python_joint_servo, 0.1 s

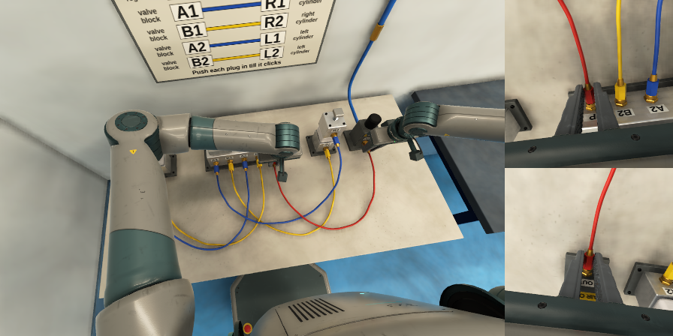R joints 85 63 -109 119 -115 65 -118, 539 -356 54, 20 0 -98, -1 100 0, 17. L joints 81 17 -103 111 64 -80 99, 534 0 51, 20 0 -98, -1 100 0, 17. Torso joints 802. Base. Camera 207 116 797, 39 -4 -92, -14 -99 -1
right.servo_j([1.492, 1.092, -1.911, 2.070, -2.004, 1.137, -2.051])
right.gripper.move(0.017)
left.servo_j([1.409, 0.291, -1.805, 1.931, 1.111, -1.392, 1.731])
left.gripper.move(0.017)
torso.move(0.802)
base.move(0.000, 0.000, 0.000)

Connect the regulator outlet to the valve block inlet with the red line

right.servo_j([1.488, 1.092, -1.911, 2.067, -2.001, 1.130, -2.053])
right.gripper.move(0.000)
left.servo_j([1.408, 0.292, -1.807, 1.937, 1.112, -1.395, 1.736])
left.gripper.move(0.000)
